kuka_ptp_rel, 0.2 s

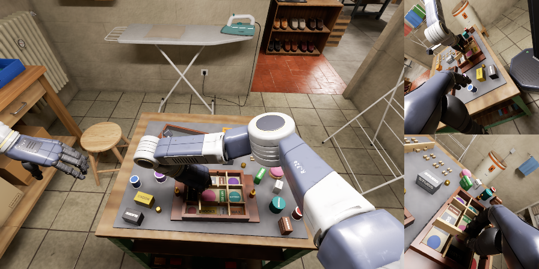R joints -10 74 -102 61 75 -111 170, 432 -22 88, -1 -5 -100, -10 -99 5, 0, tips 15 40 125, 25 55 126, 6 56 125, -10 43 56, -22 42 51. L joints 70 68 -68 75 101 -104 -86, 430 364 211, 0 0 -100, 3 100 0, 96, tips 15 12 123, 21 -106 124, 4 -106 125, -13 -107 122, -28 -104 102. Torso joints 677. Base. Camera 113 -5 696, 67 -6 -74, -9 -100 0

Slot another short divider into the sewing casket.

R: PTP_REL {A1 -0.01, A2 -0.15, A3 0.11, A4 -0.29, A5 0.07, A6 -0.05, A7 0.22}
